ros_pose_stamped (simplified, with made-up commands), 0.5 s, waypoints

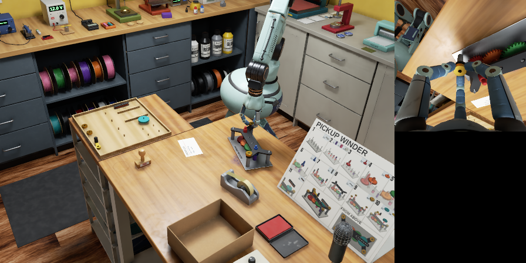R 53 -413 884, -1 1 -100, -24 -97 -1, 20, tips 0 -19 146, 15 9 146, -15 9 146. Base. Camera 539 -1807 1824, -40 73 -56, 88 48 1
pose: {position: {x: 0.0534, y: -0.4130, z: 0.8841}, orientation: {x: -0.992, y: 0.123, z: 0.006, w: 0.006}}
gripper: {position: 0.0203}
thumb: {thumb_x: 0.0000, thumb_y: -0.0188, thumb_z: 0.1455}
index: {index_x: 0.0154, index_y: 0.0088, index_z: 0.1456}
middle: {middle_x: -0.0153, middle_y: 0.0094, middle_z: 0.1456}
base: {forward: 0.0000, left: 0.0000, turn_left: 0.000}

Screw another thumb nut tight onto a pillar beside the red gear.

pose: {position: {x: 0.0530, y: -0.4119, z: 0.8852}, orientation: {x: -0.806, y: 0.591, z: 0.010, w: 0.003}}
gripper: {position: 0.0053}
thumb: {thumb_x: 0.0000, thumb_y: -0.0109, thumb_z: 0.1423}
index: {index_x: 0.0027, index_y: 0.0036, index_z: 0.1396}
middle: {middle_x: -0.0044, middle_y: 0.0019, middle_z: 0.1396}
